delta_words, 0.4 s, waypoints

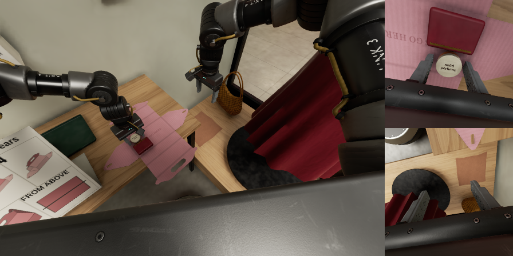R 62 461 473, 0 100 1, -69 0 72, 80. L -259 577 315, 0 100 0, -73 -1 -69, 58. Base. Camera 595, 0 84 54, 100 0 0

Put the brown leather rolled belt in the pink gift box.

R right 0 L left 10 up 35 away 3 tipaway 0 open 40 B500500500
